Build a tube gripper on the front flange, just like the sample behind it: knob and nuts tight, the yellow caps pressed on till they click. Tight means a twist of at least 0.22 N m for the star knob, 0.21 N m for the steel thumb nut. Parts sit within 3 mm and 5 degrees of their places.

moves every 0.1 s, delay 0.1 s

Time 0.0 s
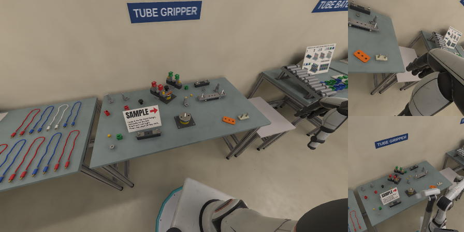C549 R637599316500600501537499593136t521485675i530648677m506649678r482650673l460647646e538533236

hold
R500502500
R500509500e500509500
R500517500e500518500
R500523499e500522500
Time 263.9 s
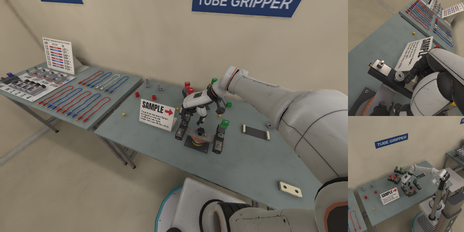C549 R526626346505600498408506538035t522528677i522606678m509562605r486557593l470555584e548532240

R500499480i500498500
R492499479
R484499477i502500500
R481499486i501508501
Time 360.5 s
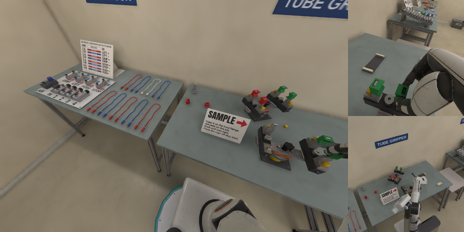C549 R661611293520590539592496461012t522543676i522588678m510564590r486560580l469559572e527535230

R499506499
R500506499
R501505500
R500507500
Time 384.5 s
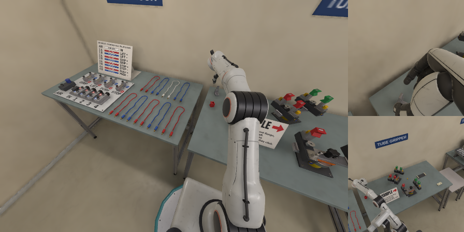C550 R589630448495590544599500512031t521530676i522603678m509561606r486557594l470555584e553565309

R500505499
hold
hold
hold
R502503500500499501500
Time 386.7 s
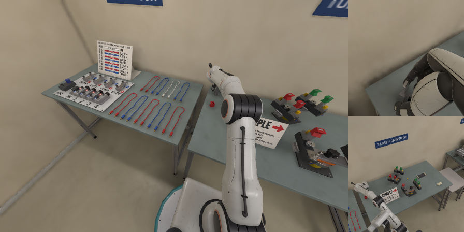C550 R591651450494590543599500515024t521534676i521598678m509561605r486557594l470555584e555570313

Rt500504500i500493499
Rt500504500i500494500
Rt500504500i500496500
Rt500504500i500495500
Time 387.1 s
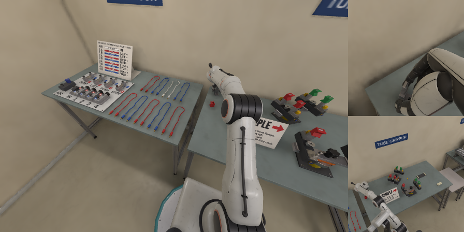C550 R591651450494590543599500515017t521538677i522592678m509561606r486557594l470555584e555570313

Rt500504500i501495500
Rt499500500i500499500
Rt501506498i501494498m500500498r500500499l500500499
Rt501513497i501487496m500500495r500500496l501500496
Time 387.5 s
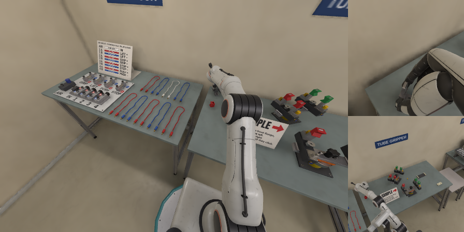C550 R591651450494590543599500515014t521540677i522590679m509562606r486557594l470555584e555570313

Rt502518495i502483494
Ri502484495m500500495r500500496l501501496
Rt502518495i503484495m500500495r500500496l501501496
Rr500501496
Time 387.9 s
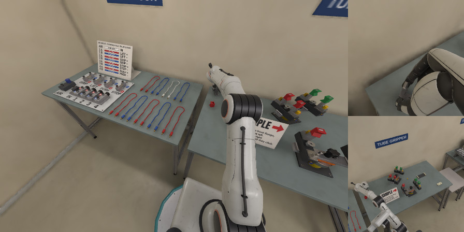C550 R591651450494590543599500515011t521542676i522588678m509562599r486557589l470556580e555570313

Rm500500496r500501496l500501497
Rm500500496r500501496l500501497
hold
R501496498m500500496r500501496l500501497
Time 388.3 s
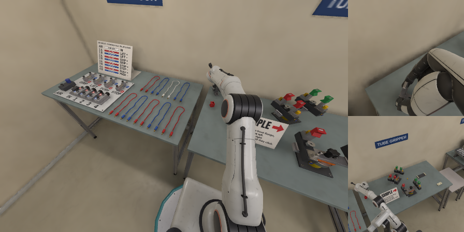C550 R591651450494590543599500515011t521542676i523588678m509562595r486558584l470557576e555570313

R501491498
R502483496m500501497r499502498l500501498
R504475494500501500500
R508469486500502500500m500502498r499502499l500501499
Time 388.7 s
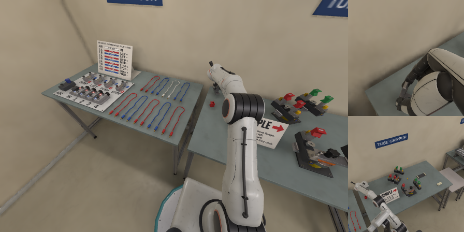C550 R592646449494590544599500515012t521542676i523588678m509563590r486559580l469559573e555569312

R513468476500502500500
R518468465500503500500
R522470456499504500500
R524473450499505500500
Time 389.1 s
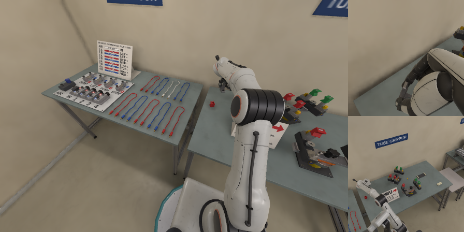C550 R597634440496590544599499511013t521542676i523588678m509564589r485561580l469560572e556558303

R523475447499505500500
R523477446499505500500
R524478447498505500500
R525480446498506500500
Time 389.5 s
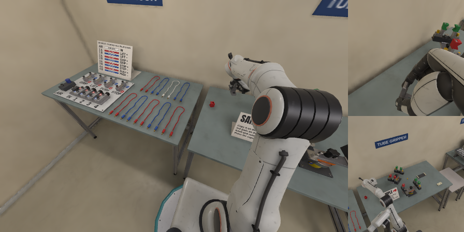C550 R609622416499589545600499503013t521542676i523588678m509564589r485561580l469560572e557544285

R524482443498506500500
R524484442498505500500
R527485442498505500500
R528487443498506500500
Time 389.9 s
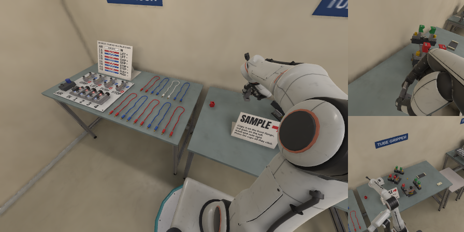C549 R620615391503590544600499495013t521542676i523588678m509564589r485561580l469560572e556536267

R527489444498506500500
R526488445498506500500
R526485444499506500500t503517495i502484495
R526486444499506500500
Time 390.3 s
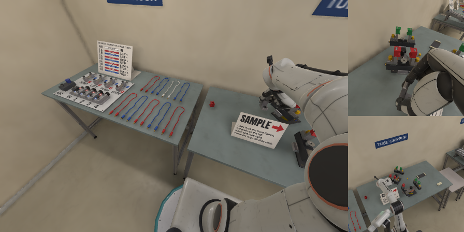C549 R630610370506590543599500488013t521542676i523588678m509564589r485561580l469560572e552532250

R526489444498506500500
R526492443498506500500
R525494443498506500500
R525495444498506500500
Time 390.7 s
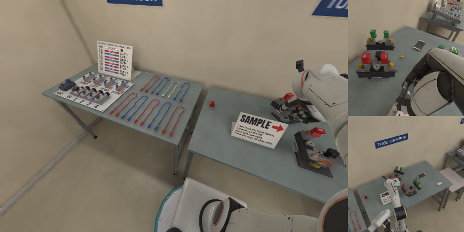C549 R643605342509590542598500479013t522542676i522588678m509564589r485561580l469560572e546532237

R524495448498506500500
R523497450498506499500
R521500454499505499500
R520502458499505500500
